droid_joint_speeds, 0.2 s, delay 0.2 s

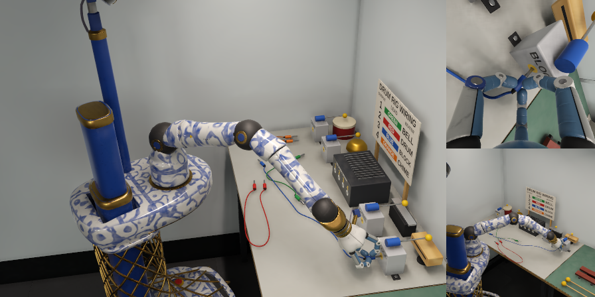R joints 57 69 -18 58 -113 -37 161, 437 -634 46, 52 -31 -80, -9 -95 31, 11, tips 0 -15 133, 10 6 132, -11 9 133. Torso joints 536. Base. Camera -485 -1413 1188, 41 75 -53, 86 -51 -6

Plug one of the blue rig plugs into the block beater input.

[0.00, 0.00, 0.00, 0.00, 0.00, 0.00, 0.00, 0.91, 0.000, -0.015, 0.005, -0.002, -0.005, -0.001, -0.003, 0.010, 0.005, 0.000, 0.000, 0.000, 0.00]
